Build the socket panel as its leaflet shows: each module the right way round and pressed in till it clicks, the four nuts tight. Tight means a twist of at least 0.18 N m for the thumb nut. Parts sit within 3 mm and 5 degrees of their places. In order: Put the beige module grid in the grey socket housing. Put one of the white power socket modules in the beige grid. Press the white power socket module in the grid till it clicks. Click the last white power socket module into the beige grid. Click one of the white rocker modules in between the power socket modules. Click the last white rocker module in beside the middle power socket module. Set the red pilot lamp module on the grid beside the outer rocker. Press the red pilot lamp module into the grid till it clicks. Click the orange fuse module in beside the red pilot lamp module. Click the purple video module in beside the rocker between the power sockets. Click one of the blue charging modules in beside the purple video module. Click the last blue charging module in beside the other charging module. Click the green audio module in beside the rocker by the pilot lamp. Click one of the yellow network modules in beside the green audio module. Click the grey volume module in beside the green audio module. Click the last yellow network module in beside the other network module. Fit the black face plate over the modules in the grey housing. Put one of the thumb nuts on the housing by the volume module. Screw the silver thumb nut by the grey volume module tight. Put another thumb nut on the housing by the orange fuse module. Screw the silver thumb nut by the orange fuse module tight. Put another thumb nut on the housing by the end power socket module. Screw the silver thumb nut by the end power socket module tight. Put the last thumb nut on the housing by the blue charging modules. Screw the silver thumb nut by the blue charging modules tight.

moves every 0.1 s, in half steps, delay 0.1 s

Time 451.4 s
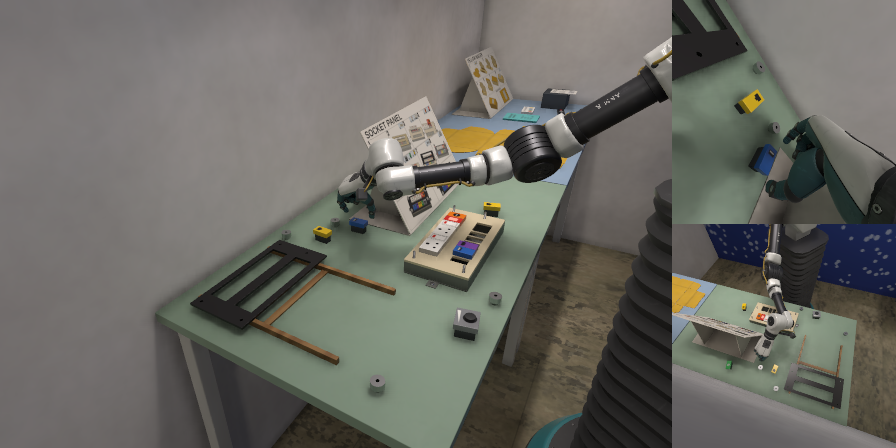C529 R507636508518593531414500551041t515508624i515586625m506543574r490540566l479539560e599585471

R503518497
R502514498
R502512498
R502508498
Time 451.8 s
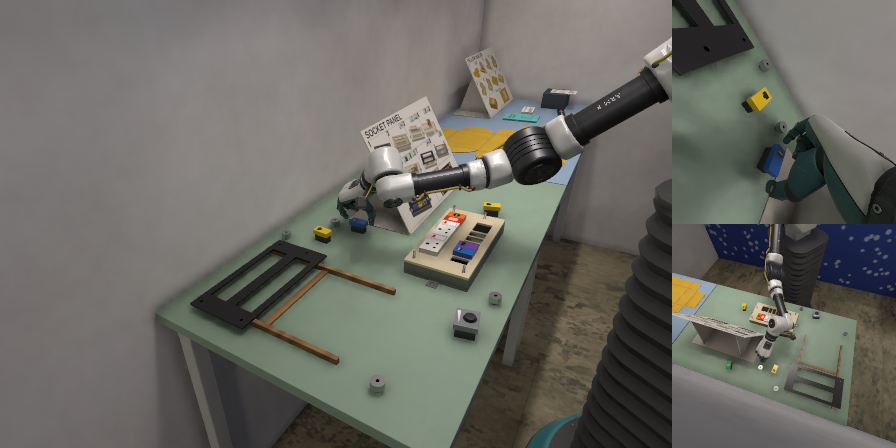C529 R507640508518593531414500551041t515508624i515586625m506543574r490540566l479539560e599585468

hold
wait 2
R504496501t500506500i500495500
hold
Rt500506500i500495500
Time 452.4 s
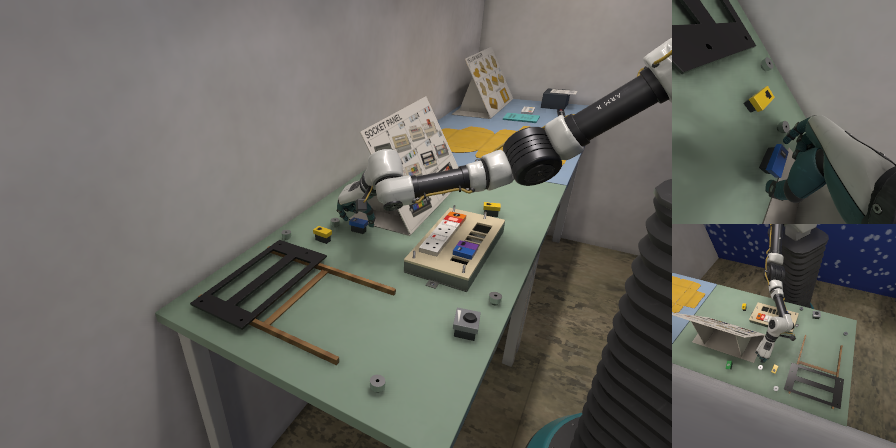C529 R506641508518593531414500551040t515509624i515585625m506543574r490540566l479539560e598585468

R502496498t500504500i500495500
Ri500495500
Rt500503500i500495500
Rt500503500i500495500
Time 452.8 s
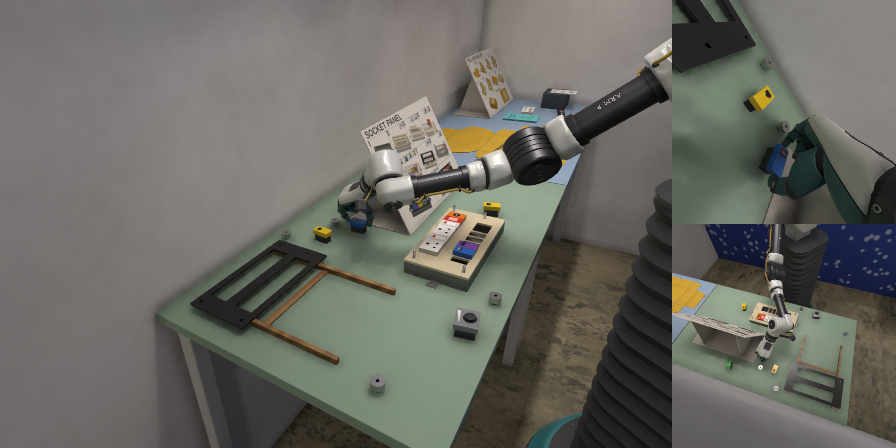C529 R506642508518593531414500551030t515516624i515578625m506543574r490540566l479539560e598585467

Rt500504500i500495500
Rt500499500i499500500
Rt501511498i501490498m500500499r500500499l500500499
Rt501522495i502479495m500500497r500500497l500500497
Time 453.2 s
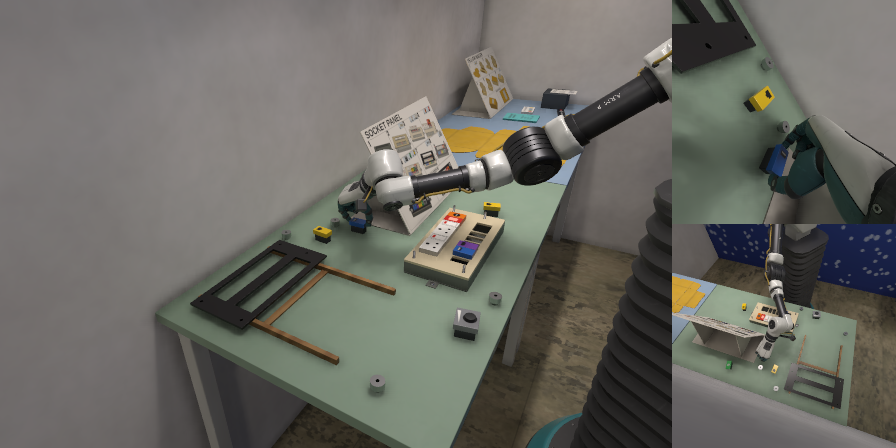C529 R506642508518593531414500551027t515517624i515575626m506543574r490540566l479539560e598585467

Rt502530492i504471491
Rm500500497r500500497l501500497
Rt502530492i504470491m500500497r500500497l501501498
Rm500500497l501501498
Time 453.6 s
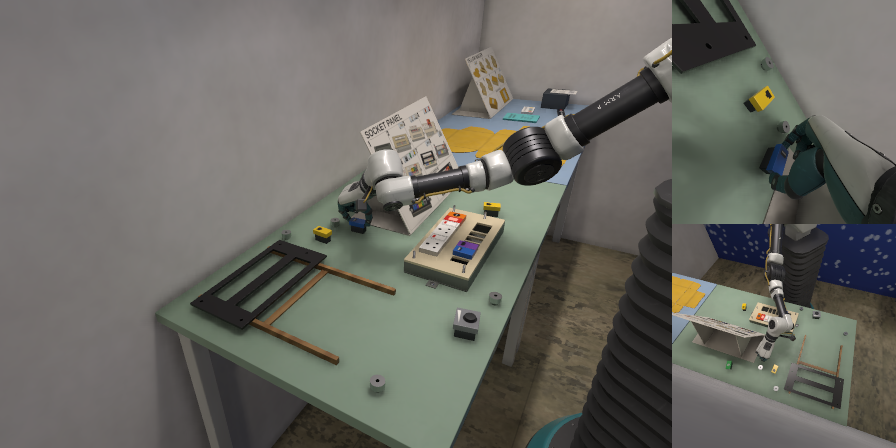C529 R506642508518593531414500551024t515519624i515573625m506543570r490540563l479539556e598585467

Rm500500497r500500497l500500498
hold
R504492499t503531491i505471491m500500497r500501497l500500498
R504482499
